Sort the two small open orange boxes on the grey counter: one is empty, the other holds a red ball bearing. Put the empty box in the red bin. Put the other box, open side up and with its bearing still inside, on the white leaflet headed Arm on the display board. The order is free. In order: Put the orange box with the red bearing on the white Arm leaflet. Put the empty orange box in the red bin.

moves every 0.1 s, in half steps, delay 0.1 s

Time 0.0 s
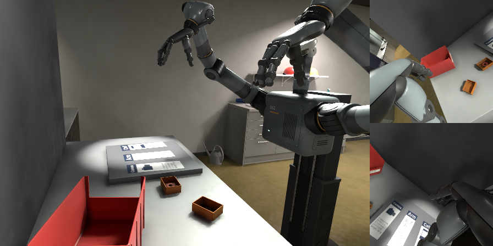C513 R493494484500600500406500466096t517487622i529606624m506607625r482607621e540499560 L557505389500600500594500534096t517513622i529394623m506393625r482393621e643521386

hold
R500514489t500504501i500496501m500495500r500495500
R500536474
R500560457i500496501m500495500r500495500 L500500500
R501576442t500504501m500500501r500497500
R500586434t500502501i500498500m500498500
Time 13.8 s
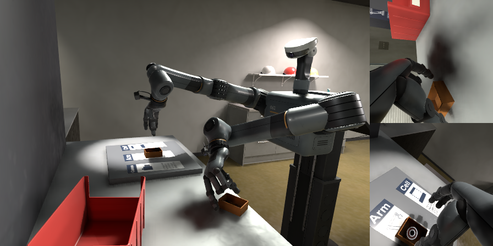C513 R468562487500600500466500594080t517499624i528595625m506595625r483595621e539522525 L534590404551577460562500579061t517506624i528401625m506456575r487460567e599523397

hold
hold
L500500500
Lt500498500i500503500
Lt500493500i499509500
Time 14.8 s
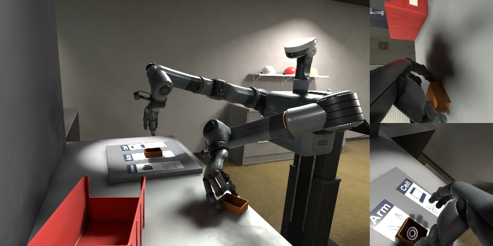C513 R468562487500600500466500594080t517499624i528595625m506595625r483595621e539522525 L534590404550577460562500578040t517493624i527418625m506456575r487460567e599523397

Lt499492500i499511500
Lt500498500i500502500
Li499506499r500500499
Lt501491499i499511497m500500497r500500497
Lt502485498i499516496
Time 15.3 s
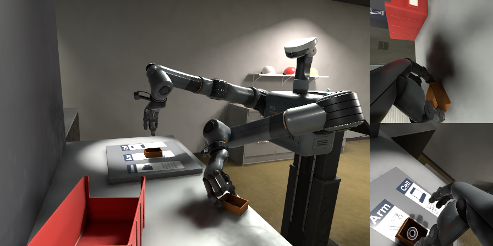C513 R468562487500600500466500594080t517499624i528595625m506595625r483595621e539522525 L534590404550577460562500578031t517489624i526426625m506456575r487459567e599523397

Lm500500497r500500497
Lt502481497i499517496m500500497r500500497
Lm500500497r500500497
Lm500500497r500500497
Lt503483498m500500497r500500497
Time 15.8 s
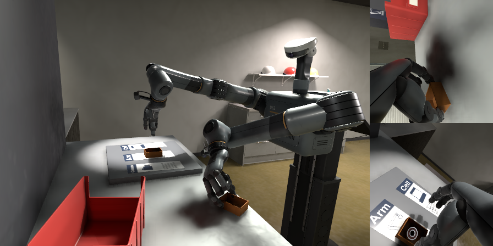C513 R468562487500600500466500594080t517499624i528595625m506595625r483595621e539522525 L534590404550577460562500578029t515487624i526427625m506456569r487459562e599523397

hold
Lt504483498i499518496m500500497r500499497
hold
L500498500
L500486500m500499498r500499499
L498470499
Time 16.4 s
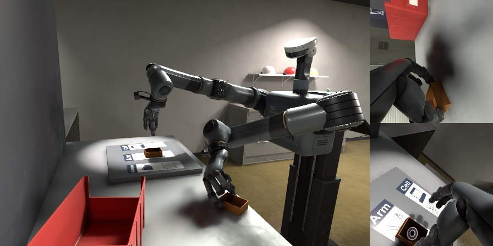C513 R468562487500600500466500594080t517499624i528595625m506595625r483595621e539522525 L534590404550577460562500578029t516487624i526427625m506456565r487458557e599523397

L489452496
L477438489501500503500e503464508
L461436478502504512500e507456509
L446436472505508521500e514466503
L441438470508510529500
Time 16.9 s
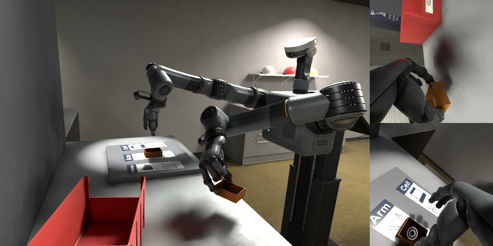C513 R467562487500600500466500594080t517499624i528595625m506595625r483595621e539522525 L527576400545580460563503577029t516487624i526427625m506455564r486458557e601515398

L440438468508510533500
L440440466510510534500
L442442466510512534500
L442440468509512536500
L442440468509512536500
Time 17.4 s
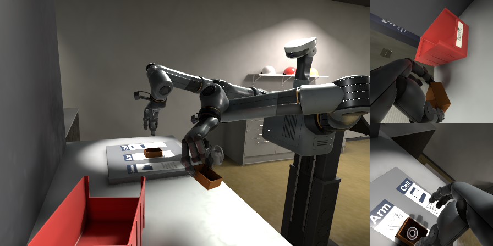C513 R468562487500600500466500594080t517499624i528595625m506595625r483595621e539522525 L510560392515592465568516572029t516487624i526427625m506455564r486458557e606513396

L438444467509512536500
L437448464509512536500
L435454463509512536500
L433458463508510535500
L427466461508510535500
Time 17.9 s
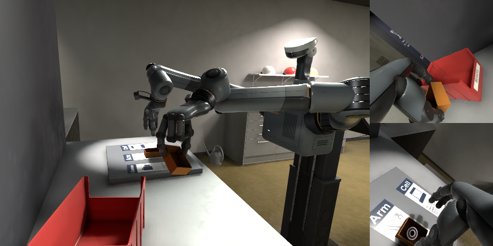C513 R468562487500600500466500594080t517499624i528595625m506595625r483595621e539522525 L492546382482595473567532567029t516487624i526427625m506455564r486458557e607516395

L424478459508512533500e478518506
L419490459507510526500e461518517
L417498459504506517500t504483498
L419512461503502510500
R499500502500502500500 L425520466
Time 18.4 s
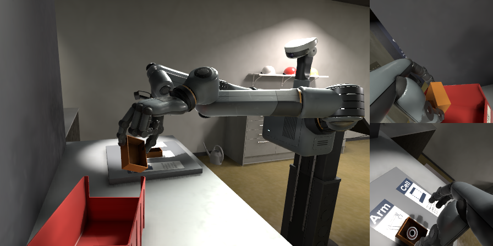C513 R468561487500600500466500594080t517499624i528595625m506595625r483595621e539522525 L470541371460590481564542564029t517487624i526427625m506455564r486458557e594521401

L441526475
R502500501 L461526485
L482518491
hold
hold
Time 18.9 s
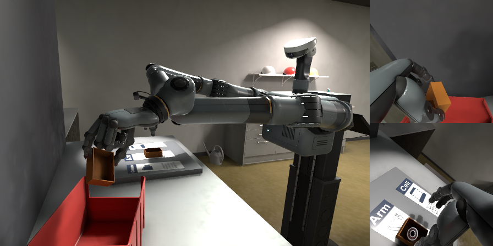C513 R467562487500600500467500594080t517499624i528595625m506595625r483595621e539522525 L459546366459589481564543564029t517487624i526427625m506455564r486458557e582527411

hold
L499522502501500498500
L499544502502500494500
L501564503503500493500
L501576503503500493500e500522500
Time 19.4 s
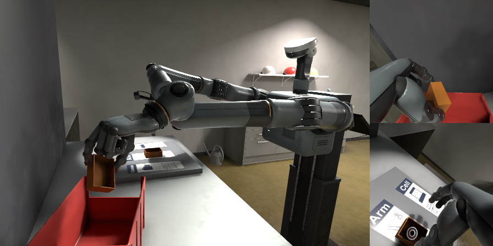C513 R468562487500600500467500594080t517499624i528595625m506595625r483595621e539522525 L459555366462591483565540565029t517487624i526427625m506455564r486458557e582530411

L501590503503500493500
L500590504504500495500
L503580503505500493500
L501564503503500493500
L499544502502500494500
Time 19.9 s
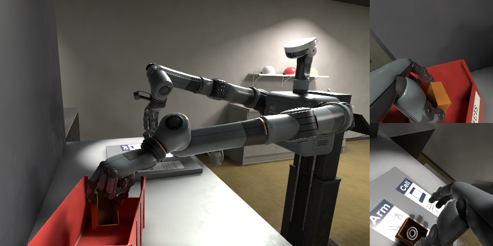C513 R468562487500600500467500594080t517499624i528595625m506595625r483595621e539522525 L460575367467593486567534566029t517487624i526427625m506455564r486458557e580539413

L501528503502500494500
L502512501
L502504501501500498500
hold
hold
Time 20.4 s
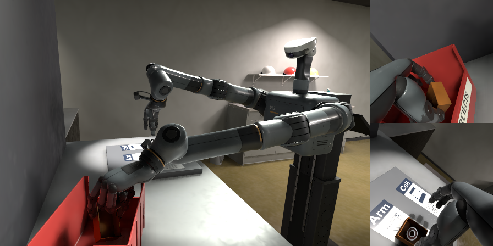C513 R468562487500600500467500594080t517499624i528595625m506595625r483595621e539522525 L460581367470595487568531566029t517487624i526427625m506455564r486458557e578541415

L501500498t502487499i498514497
Lt501496500i500505499
Lt500501500i500499500
Lt500501500i500499500
L501498498t500502500i500499500
L501494498t500502500i500498500
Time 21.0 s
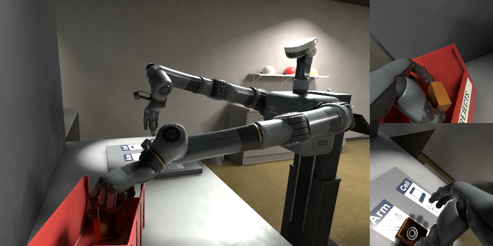C513 R468562487500600500467500594080t517499624i528595625m506595625r483595621e539522525 L460581367470595487568531566032t517489624i526425625m506455564r486458557e578541415

L500476500499500504500t500505500i501493500m500500502r500501501
L502456501497500507500t500510500i501487500m500501505r500501505
L504430501496500509500i501487500m500500506r500502506e522462472
L504412500496500509500t500504500m500500506r500502506e517454479
L504402500497500507500m500500506r500501505
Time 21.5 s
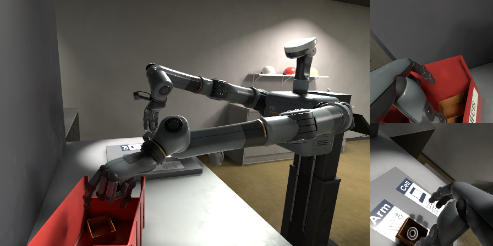C513 R468562487500600500467500594080t517499624i528595625m506595625r483595621e539522525 L460569367465592485566536566048t517499624i527412625m506456569r487459562e582533410

L503402499495500507500
L502414501494500509500m500500503r500499502
L502434501497500507500
L501464498498500506500m500500501r500500501
hold
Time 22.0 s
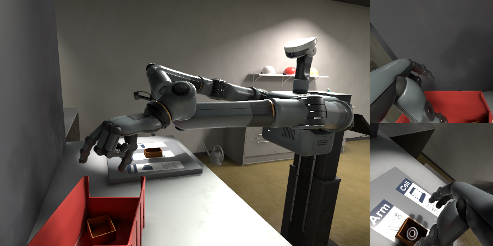C513 R468562487500600500467500594080t517499624i528595625m506595625r483595621e539522525 L460546366459589481563543564049t517498624i528410625m506456575r487460566e585526409

L500502500
hold
hold
hold
hold
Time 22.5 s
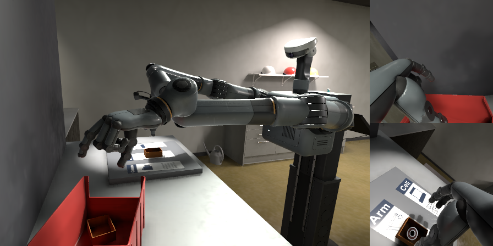C513 R468562487500600500467500594080t517499624i528595625m506595625r483595621e539522525 L460547366458589481563543564049t517498624i528410625m506456575r487460567e585526408

hold
hold
hold
hold
hold
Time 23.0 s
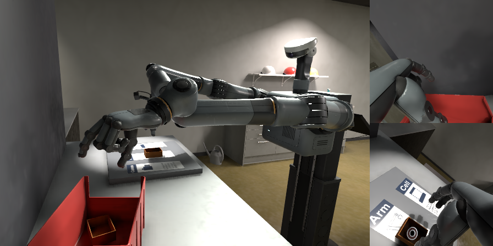C513 R468562487500600500467500594080t517499624i528595625m506595625r483595621e539522525 L460547366458589481563543564049t517498624i528410625m506456575r487460567e585526408

done
